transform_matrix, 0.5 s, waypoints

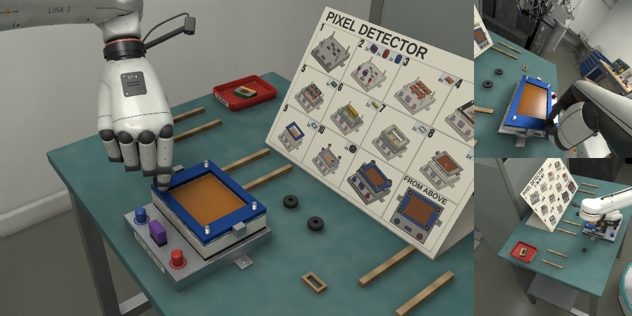R 489 11 96, 1 -1 -100, -57 -82 0, 9, tips 21 45 176, 22 87 178, 10 64 89, -14 61 79, -31 59 72. Base. Camera 68 -517 611, 61 52 -59, 64 -77 -2
matrix: 0.819 -0.574 0.008 0.489 -0.573 -0.819 -0.011 0.011 0.013 0.004 -1.000 0.096; gripper: 0.009; thumb: 0.021 0.045 0.176; index: 0.022 0.087 0.178; middle: 0.010 0.064 0.089; ring: -0.014 0.061 0.079; little: -0.031 0.059 0.072
base: 0.000 0.000 0.000

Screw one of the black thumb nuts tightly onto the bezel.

matrix: 0.820 -0.572 0.005 0.489 -0.572 -0.820 -0.007 0.011 0.008 0.003 -1.000 0.095; gripper: 0.014; thumb: 0.021 0.042 0.176; index: 0.022 0.090 0.178; middle: 0.009 0.064 0.090; ring: -0.015 0.061 0.079
base: 0.000 0.000 0.001
